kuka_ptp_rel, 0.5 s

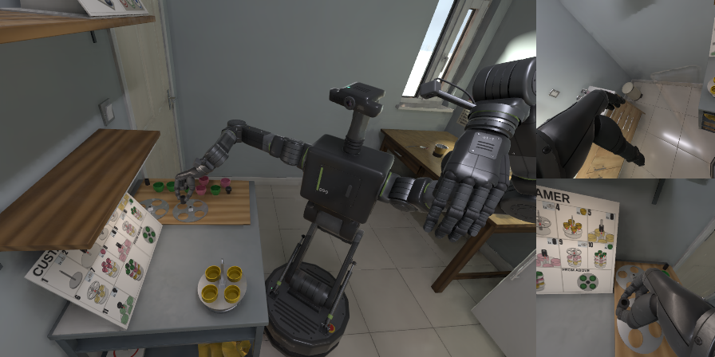R joints 113 99 -106 127 48 -83 112, 390 -499 149, 40 10 -91, 27 -96 1, 8, tips 16 29 124, 16 60 126, 7 45 63, -10 43 56, -22 42 51. L joints 144 43 -83 81 98 -107 40, 419 243 529, 0 0 -100, -100 0 0, 96, tips 15 12 123, 21 -106 124, 4 -106 125, -13 -107 122, -28 -104 102. Torso joints 274. Base. Camera 863 160 783, -72 -42 -56, -55 83 9

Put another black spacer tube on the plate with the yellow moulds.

R: PTP_REL {A1 -1.01, A2 -20.56, A3 1.59, A4 1.78, A5 4.84, A6 -10.32, A7 16.97}
R: GRIP(0.0)
R: SET_thumb({thumb_x 0.3, thumb_y 0.5, thumb_z 0.1})
R: SET_index({index_x 0.0, index_y -0.3, index_z 0.1})
R: SET_middle({middle_x 0.1, middle_y -0.1, middle_z -1.1})
L: PTP_REL {A1 -0.44, A2 0.38, A3 -0.10, A4 0.73, A5 -0.02, A6 0.35, A7 0.30}
SET_torso({t1 3.4})
